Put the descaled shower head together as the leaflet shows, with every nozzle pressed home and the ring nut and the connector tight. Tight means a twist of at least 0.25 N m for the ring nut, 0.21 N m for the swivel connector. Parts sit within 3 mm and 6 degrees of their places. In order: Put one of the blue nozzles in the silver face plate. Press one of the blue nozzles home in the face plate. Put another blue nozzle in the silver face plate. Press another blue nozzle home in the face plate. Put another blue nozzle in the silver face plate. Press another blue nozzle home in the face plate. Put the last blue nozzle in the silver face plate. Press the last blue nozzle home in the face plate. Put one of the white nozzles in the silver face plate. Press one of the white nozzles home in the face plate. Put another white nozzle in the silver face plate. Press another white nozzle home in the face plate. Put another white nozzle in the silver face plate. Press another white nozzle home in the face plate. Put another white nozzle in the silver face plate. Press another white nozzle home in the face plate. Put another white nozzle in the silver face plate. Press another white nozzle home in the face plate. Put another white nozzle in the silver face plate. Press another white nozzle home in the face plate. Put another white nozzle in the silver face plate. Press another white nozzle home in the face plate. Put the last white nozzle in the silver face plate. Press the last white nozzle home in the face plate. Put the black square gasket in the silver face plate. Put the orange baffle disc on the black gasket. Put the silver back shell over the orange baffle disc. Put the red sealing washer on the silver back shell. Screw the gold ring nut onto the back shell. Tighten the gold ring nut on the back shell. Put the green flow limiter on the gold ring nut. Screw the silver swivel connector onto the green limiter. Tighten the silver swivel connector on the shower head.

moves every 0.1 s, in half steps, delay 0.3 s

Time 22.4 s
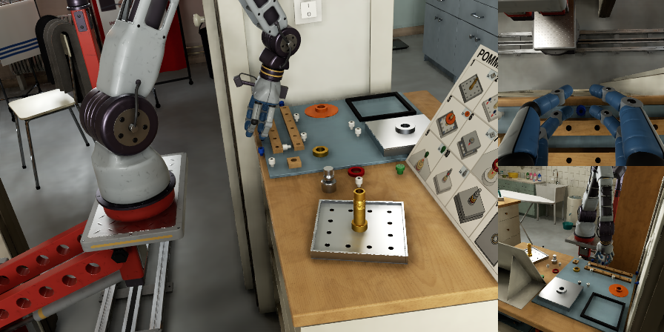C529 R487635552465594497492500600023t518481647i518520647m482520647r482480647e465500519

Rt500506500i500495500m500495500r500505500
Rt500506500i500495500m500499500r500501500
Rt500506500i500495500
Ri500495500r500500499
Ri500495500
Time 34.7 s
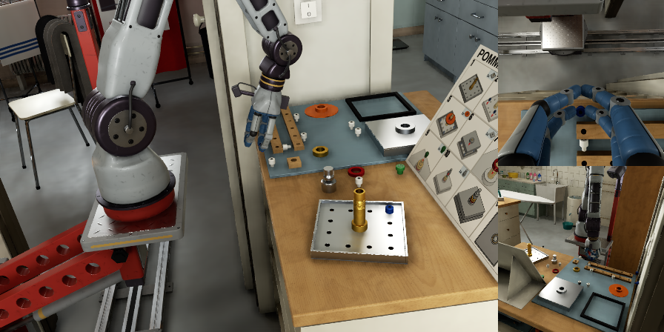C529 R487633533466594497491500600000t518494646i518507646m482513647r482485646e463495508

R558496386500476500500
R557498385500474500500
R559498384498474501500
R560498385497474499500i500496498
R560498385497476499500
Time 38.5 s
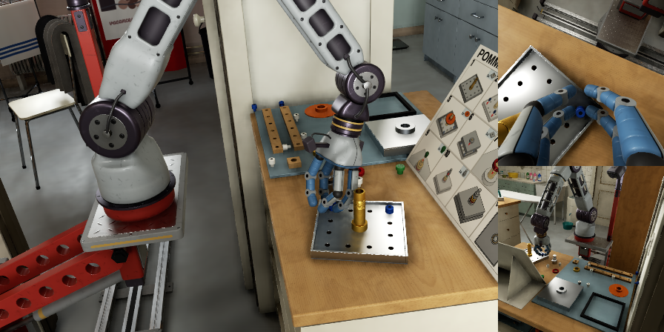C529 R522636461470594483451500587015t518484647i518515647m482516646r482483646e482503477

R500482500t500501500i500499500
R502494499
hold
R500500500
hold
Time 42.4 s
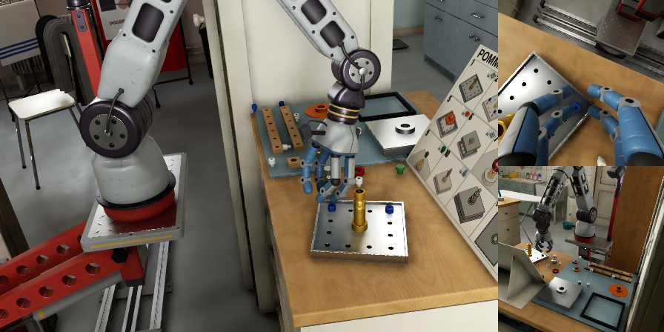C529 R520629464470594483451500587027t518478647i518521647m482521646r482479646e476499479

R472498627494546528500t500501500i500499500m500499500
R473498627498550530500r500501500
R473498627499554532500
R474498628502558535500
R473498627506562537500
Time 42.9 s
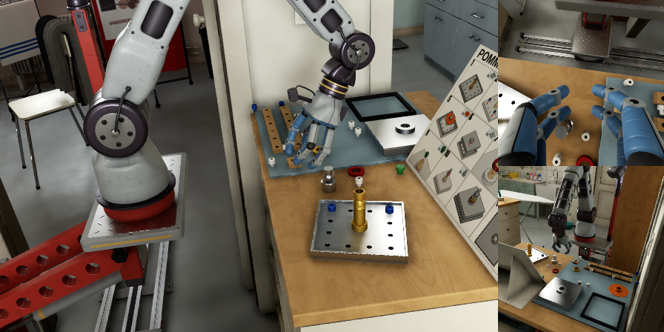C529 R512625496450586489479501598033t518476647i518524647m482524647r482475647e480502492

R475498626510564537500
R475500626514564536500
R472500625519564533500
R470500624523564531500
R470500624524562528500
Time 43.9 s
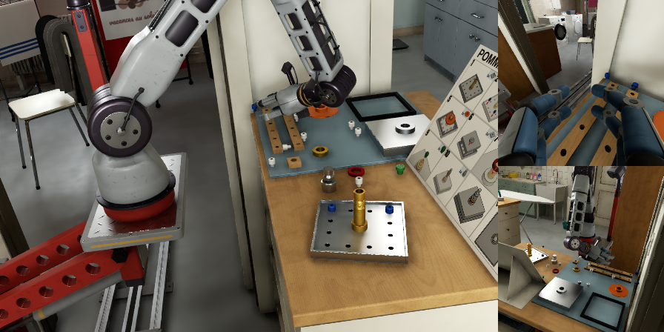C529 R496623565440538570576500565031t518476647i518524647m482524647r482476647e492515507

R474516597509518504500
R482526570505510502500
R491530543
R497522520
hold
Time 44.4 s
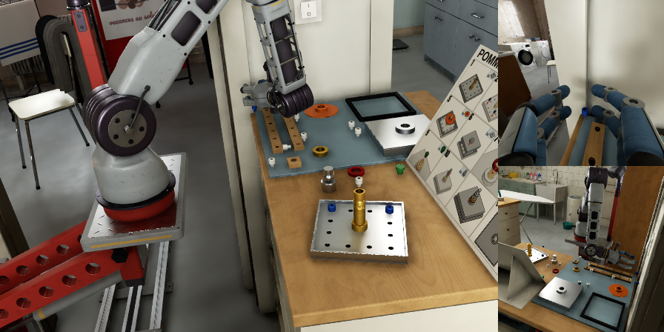C529 R488623597462521590592500539031t518476647i518524647m482524647r482476647e489520525

hold
hold
hold
hold
hold
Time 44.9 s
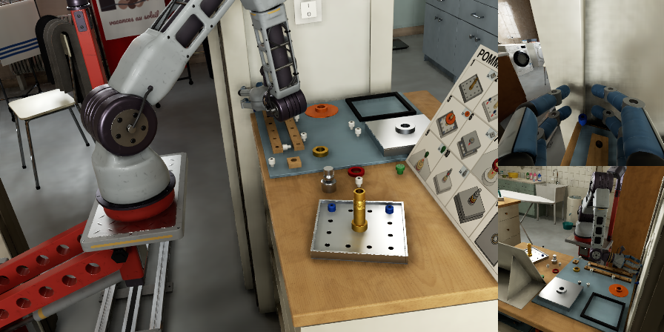C529 R486628602464520591593500537031t518476647i518524647m482524647r482476647e490524531

R501510502t500503500i500497500m500497500r500503500
R503518505t500504499i500494499m500494499r500506499
R502520508t500501500i500498500m500499500r500501500
R499518507499500498500t500502499i500497499m500498499r500502499
R498518505t500500501i500501500m500500501r500499500
R499514503
R498510501
R499506498r500500501
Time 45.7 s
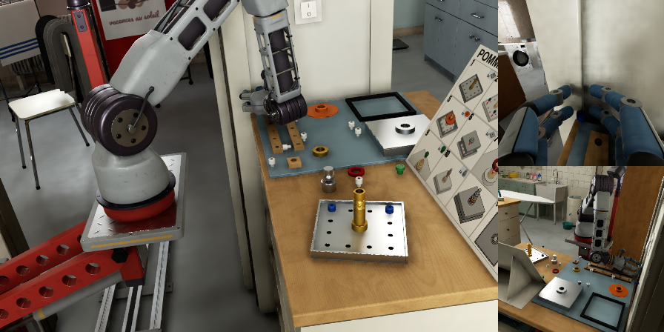C529 R487632604464520591593500537024t518479646i518520646m482521646r482480646e491528533

Rm500500499
Rt500500499
hold
hold
Rt500502500i500499500m500499500r500502500
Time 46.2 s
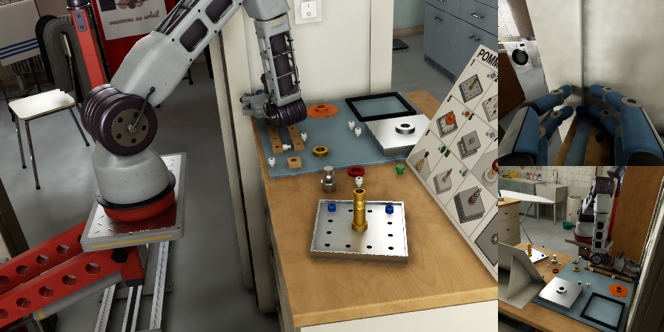C529 R486634604464520591593499537025t518479647i518520646m482520646r482479647e492529534

Rt500504500i500496500m500496500r500506499
Rt500504500
Rt500504500i500496500m500496500r500505500
Rt500504500i500496500m500496500r500504500
Rt500504500i500496500m500496500r500504500
Rt500504500i500496500m500501500r500501500
Rt500504500i500496500m500501500r500500499
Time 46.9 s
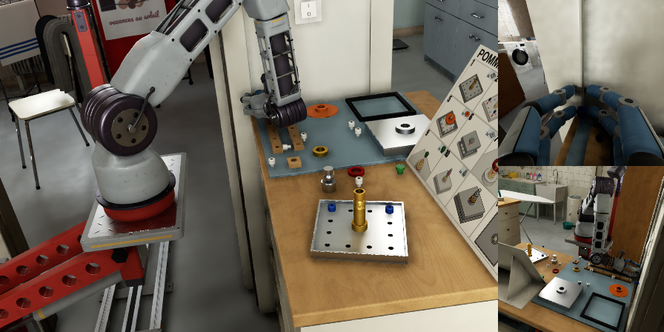C529 R486634604464520591593499537016t518485646i518516646m482516646r482485646e492529534

Rt500504501i500496501r500500499
Rt500504500i500496500
Rt500505500i500495500r500499500
Rt500504500i500494500
Rt500503498i500495498m500494498r500505499
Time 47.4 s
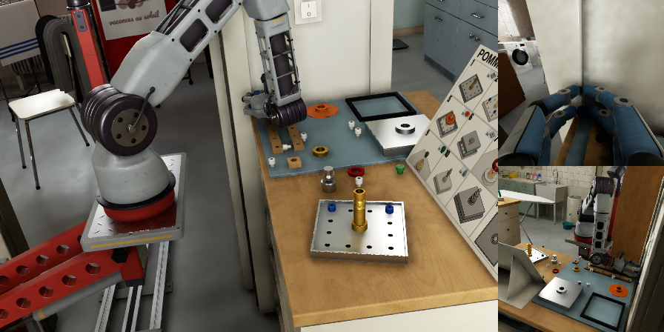C529 R486634604464520591593499537004t518491647i518511647m482517647r482486646e492529534

Rt500507497i500491496m500489497r500510497
R499500503t500506497m500490497
Rt500505498i500494497m500492498r500507498
Rt500504498m500494498r500506498
Rm500493498r500507498
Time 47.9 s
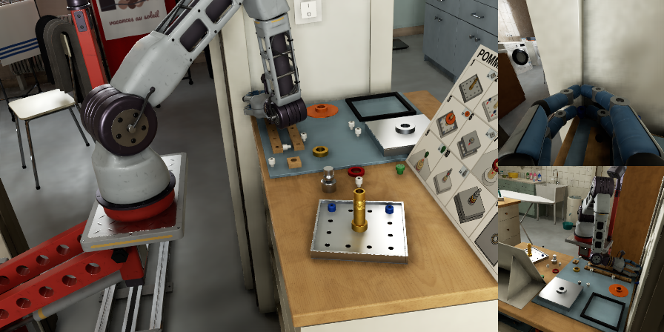C529 R487634604464520591593499537000t518494646i518506646m482515646r482487646e492529534

Rt500505498i500493497m500492497r500508497
Ri500492497
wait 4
R500496500
R501490497
R503484492i500494497m500493497r500507497
R506478486t500504499m500494498r500506498
R508464476t500504498m500493498r500507498
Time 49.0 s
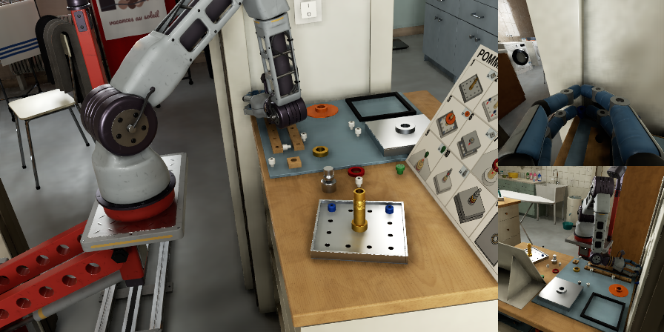C529 R487633604464520591593499537000t518494646i518506646m482514647r482487646e492529534

R507464474t500505497i500492496m500491497r500508497
R502480486
R501496497t500505498
Ri500493497
R501500497t500503499i500496498m500495498r500505498
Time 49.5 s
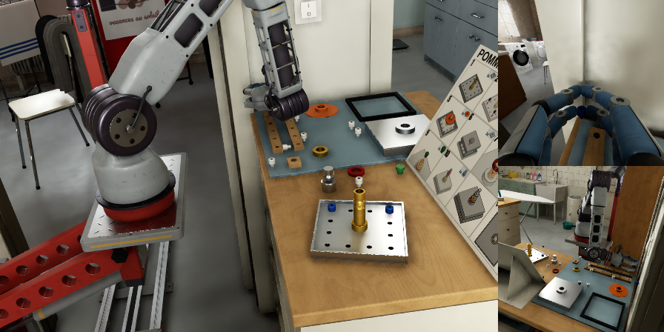C529 R488626599464520591593499537000t518494646i518506646m482514647r482487646e490523528

R506492463
R516480413498502501500i500497498
R522480382498504501500
R523492375497506499500t500502498
R522502374497506499500t500502499
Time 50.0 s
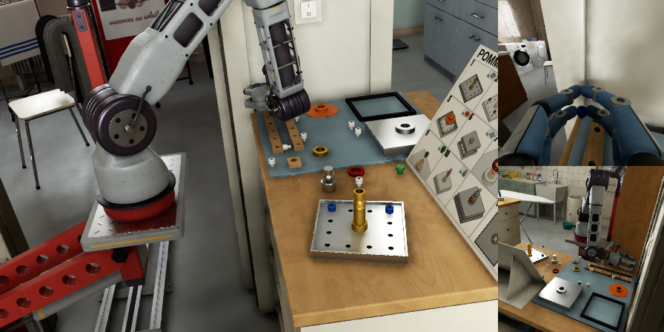C529 R489625593464520591593499537000t518494646i518507646m482515647r482487646e490522526

R522502374496506500500
R523502375495506498500i500496499
R520502374495506498500
R522502374495506498500
R522502374495508498500
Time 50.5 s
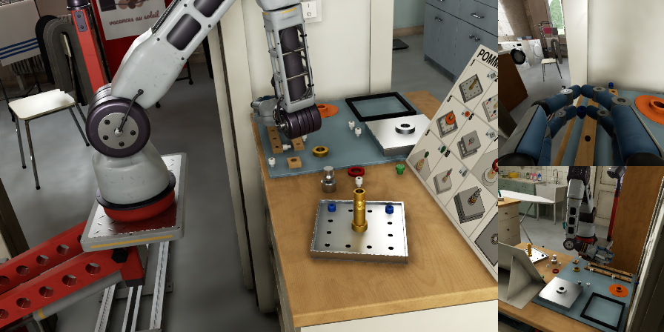C529 R495623560470523593595500531000t518494646i518507646m482515647r482487646e496517500

R522502374495508498500
R523502375493508499500
R523502375493508499500
R522502374493508499500
R524502373495508498500
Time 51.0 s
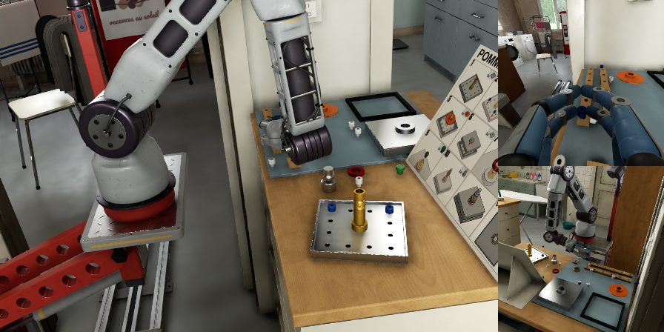C529 R502624526478528593597500523000t518494646i518507646m482515647r482487646e495515473

R525502374495508498500
R523504375494508501500
R522502374494506501500
R524504373496506500500
R524504373496506500500
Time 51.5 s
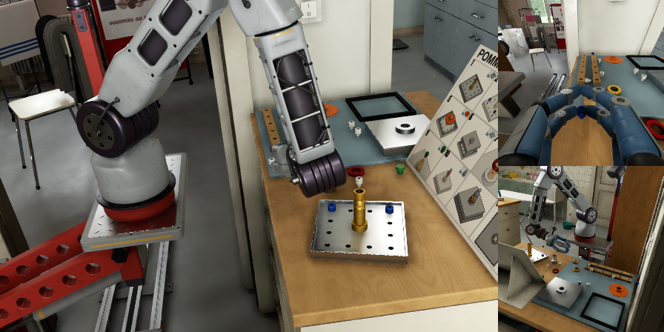C529 R508624493486533593599500515000t518494646i518507646m482515647r482487646e488515450

R525502374496506500500
R523502375496506500500
R523506384
R521510397
R517516419
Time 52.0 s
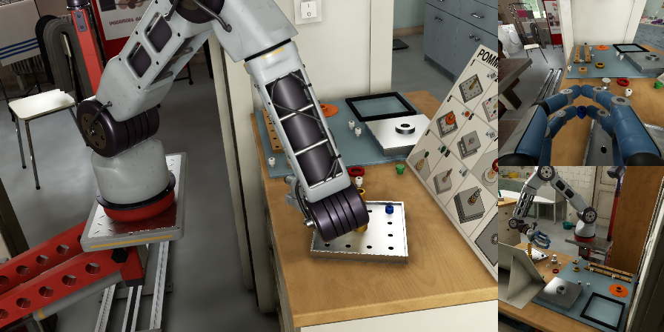C529 R514625459491536593600500509000t518494646i518507646m482515647r482487646e483520433

R511522443
R507520469
hold
hold
hold
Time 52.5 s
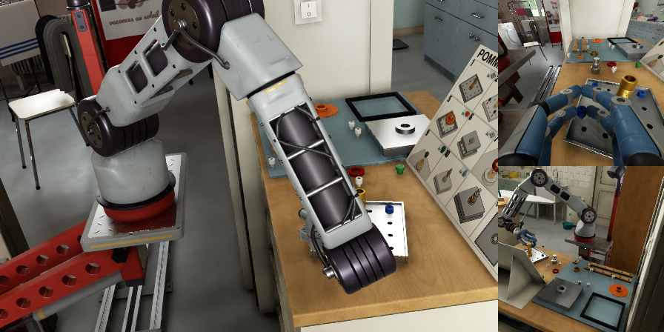C529 R518628437492537593600500508000t518494646i518507646m482515647r482487646e482530421

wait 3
R503510494
R506520490
R505520493
R501514497
R500510500
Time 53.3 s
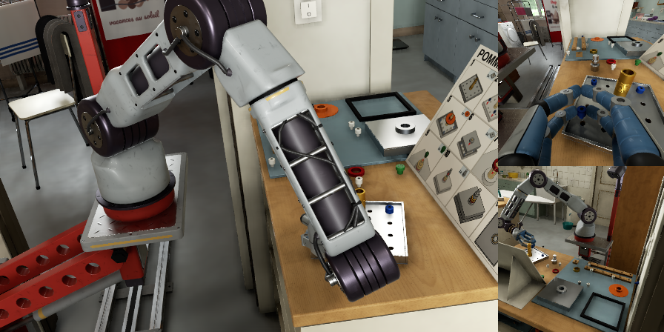C529 R519630435492537592600500508000t518494646i518507646m482515647r482487646e482532419

R500506500
hold
R501502497
hold
R501500497
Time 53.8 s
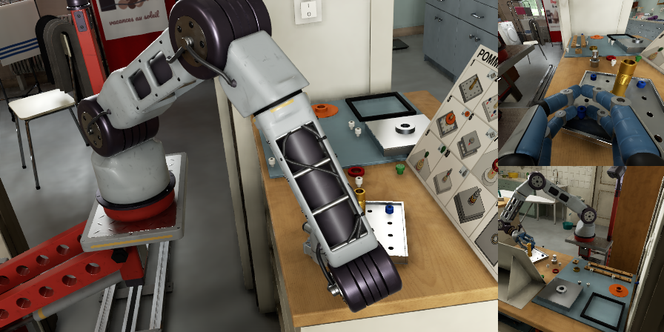C529 R520633435492537593600500508000t518494646i518507646m482515647r482487646e484535418

R501500497
R501502497
R499504498
R500506500
R500506500
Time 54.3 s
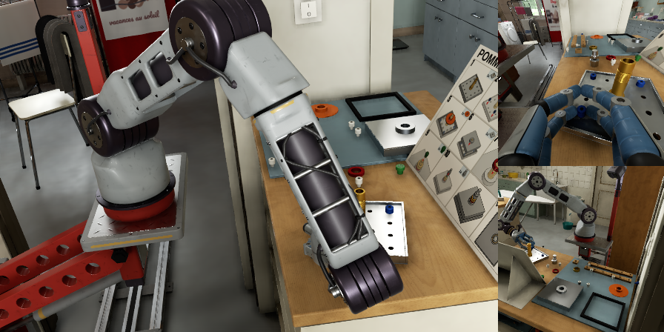C529 R520634434492537592600500508000t518494646i518507646m482515646r482486646e484536417

hold
hold
hold
R499502503t500501499i500498499m500496499r500504499
Rt500495500i500504500m500499500r500500499
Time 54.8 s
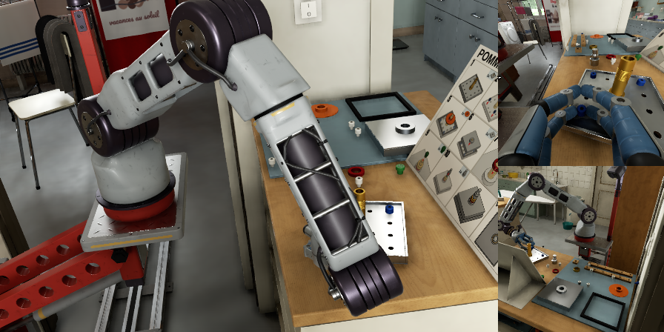C529 R520634434492537592600500508000t518494646i518507646m482514646r482487646e484536417

R499502503499500498500t500489500i500510500m500503500r500496500
R501500502t500488501i500512501m500504500r500495501
R500492500
R501486497t500497500r500498500
R500476500i500501500
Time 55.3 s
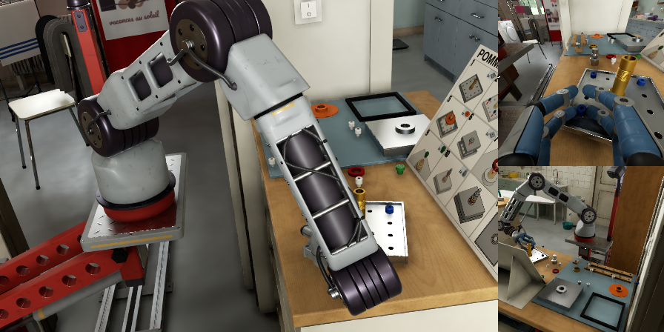C529 R520635434492538592600500508010t518486646i518513646m482516647r482484646e484536417

R501472502
R501480502
R500494500
hold
hold
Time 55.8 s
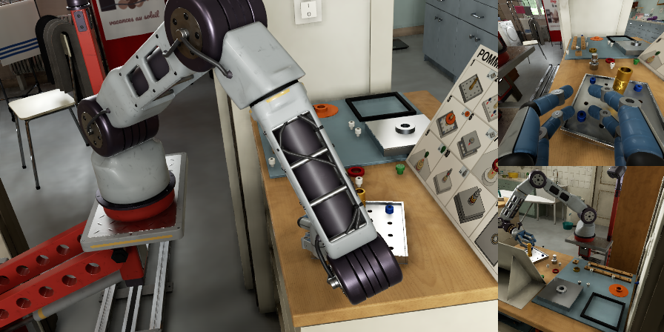C529 R520629434492538592600500508022t518481646i518519647m482519647r482482646e482533419

hold
hold
hold
R502500499
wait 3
Rt500503500i500496500m500496500r500503500
R499502503t500504500i500495500m500495500r500504500
Rt500504500i500495500m500495500r500504500
Rt500504500i500494500m500495500r500504500
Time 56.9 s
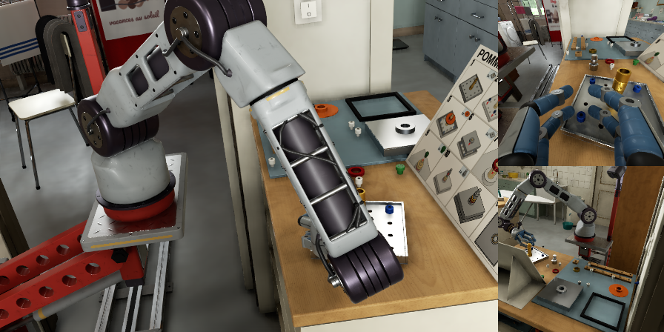C529 R520629434492538592600500508021t518481646i518519647m482519647r482482646e482533419

Rt500504500i500494500m500495500r500504500
Rt500504500i500494500m500495500r500504500
R502502499t500504500i500494500m500495500r500504500
Rt500504500i500495500m500495500r500505500
R500506500t500504500m500495500r500505500
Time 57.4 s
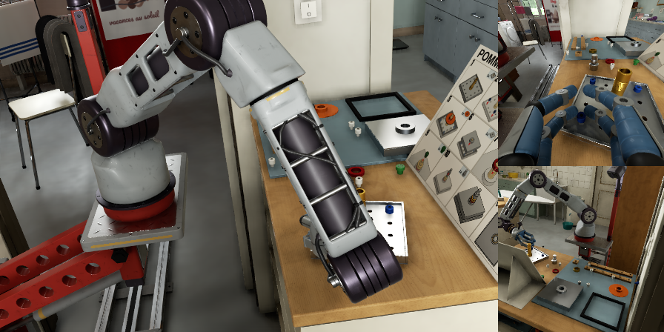C529 R520629435492538592600500508006t518488646i518510647m482511647r482488646e482533419

R498510501t500504500r500505500
R500514500t500502499i500495498m500496498r500503499
R499514498t500507497i500488495m500489495r500510496
R499518498t500504498i500492497m500493497r500506497
R498522501i500492497
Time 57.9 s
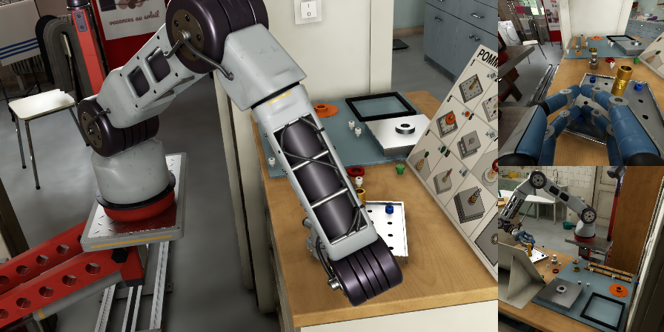C529 R520631435492538592600500508000t518493647i518506648m482506647r482493647e483533419

hold
R500514500
Ri500493497
Rt500503498
R500512500i500494497m500495498r500505498
R500502500t500491501i500507501m500507501r500493501
R496490502t500472503i500532503m500531503r500471503
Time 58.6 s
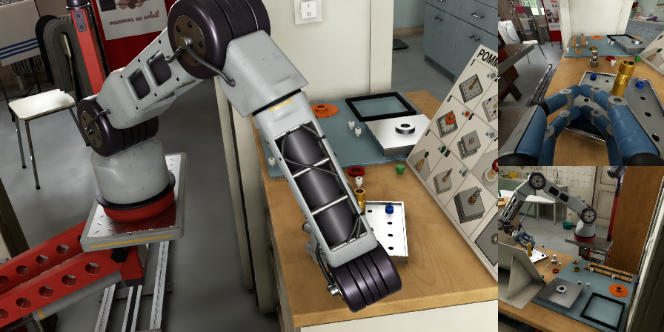C529 R520633434493537592600499508000t518492647i518505647m482505647r482493646e483535418

R483472511t500460501i500542501m500542501r500457501
R465458523500498500500t500465499i500541498m500540499r500462499
R435464543496486500500t500480497m500524497
R412478561488472499500i500512498
R413488584482458496500t500499499i500503499m500504499r500497499
R427494603478446493500
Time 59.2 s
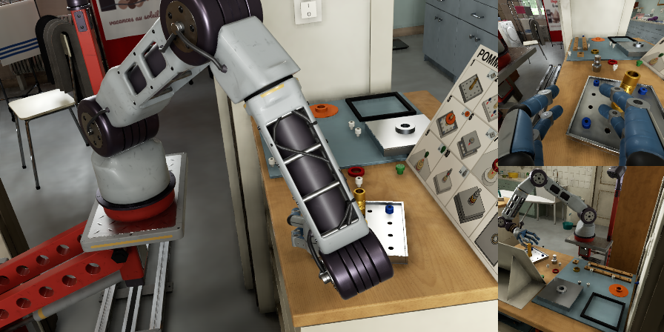C529 R516628437492538592600499509072t518454648i518542649m482542649r482456649e480529420

R454494619475436491500
R481494627473432487500
R497496628475428482500
R505498622477428478500
R506496616480428474500
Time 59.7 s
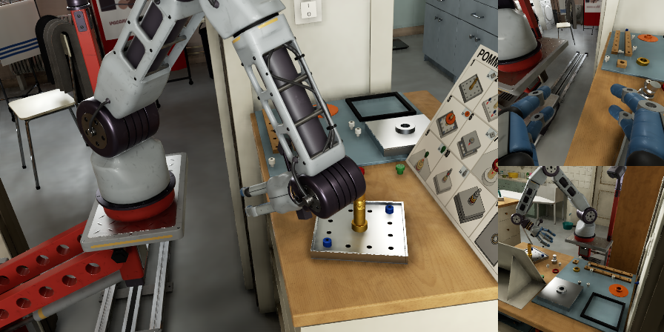C529 R495625460461553575588499547089t518447646i518553647m482553647r482447647e479512442

R506496612485428472500
R506498607490428472500
R506500603493430470500
R504498599497430468500
R503498597501430468500
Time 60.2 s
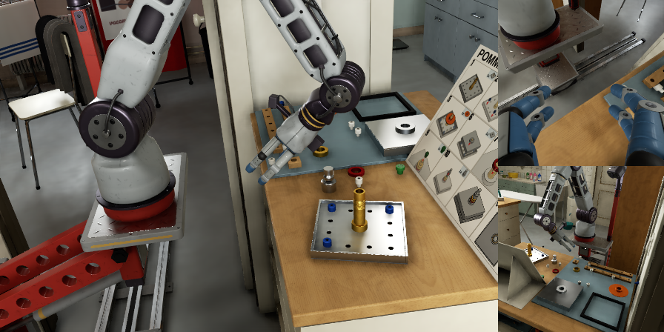C529 R495625491440576526540500592089t518447646i518553647m482553647r482447647e478500479

R505500597507430469500
R506500594509430470500
R508500593514430470500
R509500595517430473500
R512502597521430476500
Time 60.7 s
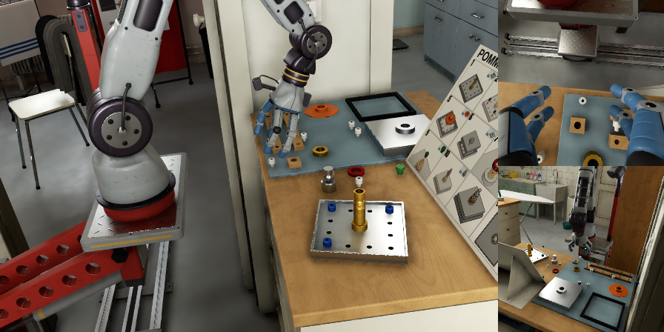C529 R496625517460591490474500597089t518447646i518553647m482553647r482447647e466495501

R514502601525428478500
R517500606527428482500
R520502612528430485500
R522502617531432491500
R523502623531436495500
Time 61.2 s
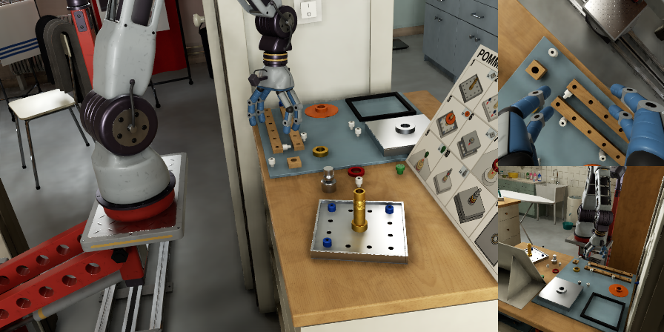C529 R500625543492599489420500560089t518447646i518553647m482553647r482447647e455493511

R524502628528442497500
R524504628524450499500
R521506618516468501500
R517512602510486502500
R509524574
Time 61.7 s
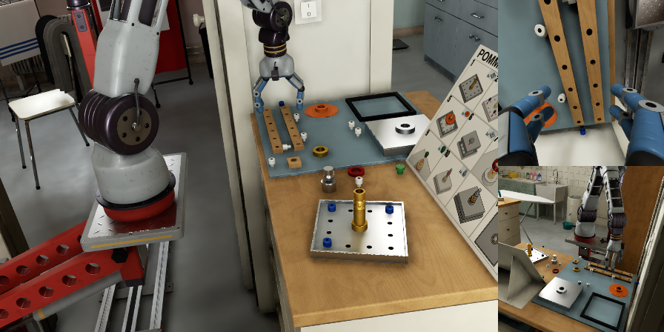C529 R505626576500599513400500502089t518447646i518553647m482553647r482447647e458497520

R506532546
R504522521
R503508505
R500502500500500500500
hold
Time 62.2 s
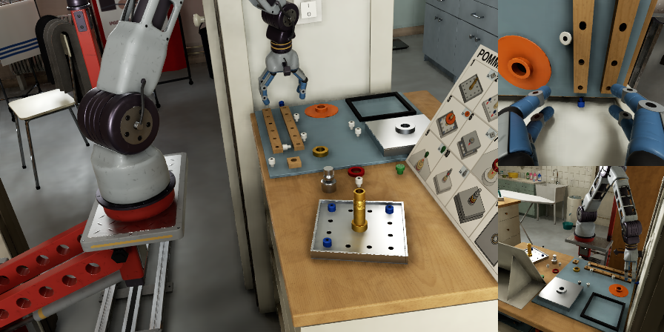C529 R508630600497598520401500487089t518447646i518553647m482553647r482447647e464506533

hold
hold
Rt500497500i500503500m500503500r500497500
Rt500484498i500516498m500516498r500484498
Rt500467492i500533492m500533492r500467492
Rt500461484i500542484m500541484r500459484
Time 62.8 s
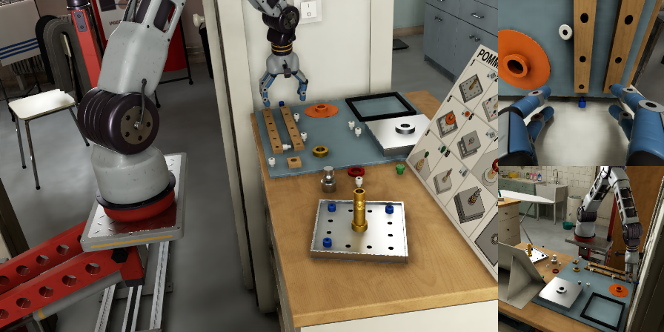C529 R509631601497598521401500487089t518447646i518553647m482553647r482447647e465507534

Rt500471484i500534483m500533483r500467483
Rt500484488
Rr500492495
Rt500491493
Rt500497497r500497498
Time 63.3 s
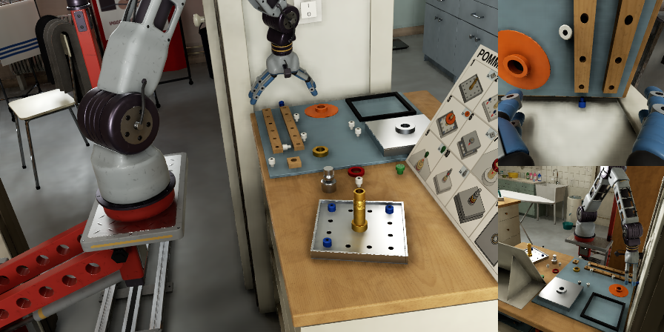C529 R509631601497598521401500487126t518410636i518598632m482598632r482403632e465507534

Rt500499499m500498503r500503503
Rm500495504r500507506
Rm500493506r500507506
Rm500492506r500507506
Rm500492505r500508505
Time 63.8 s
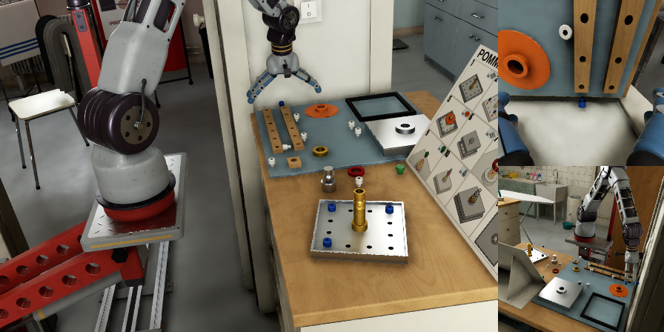C529 R509631601497598521401500487126t518399627i518602629m482600631r482399630e465507534

Rm500492505r500508505
Rm500492505r500508505
Rm500492505r500508505
Rm500492504r500508504
Rm500492504r500508504
